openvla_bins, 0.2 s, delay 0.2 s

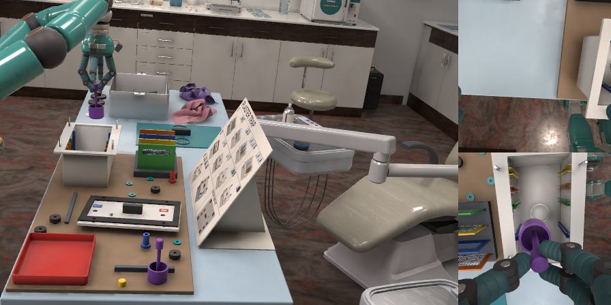R -376 -193 1595, -11 93 36, -99 -6 -15, 5, tips 0 -11 145, 12 12 146, -12 11 146. L -430 -227 1794, -11 92 37, 12 38 -92, 126, tips 0 75 145, 12 -74 147, -12 -74 147. Base. Camera 720, 10 -92 -37

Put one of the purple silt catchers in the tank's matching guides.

122 141 146 128 128 128 0 128 128 128 128 128 128 128 128 128 128 128 128 128 128 128 255 128 128 128 128 128 128 128 128 128 128 128 128
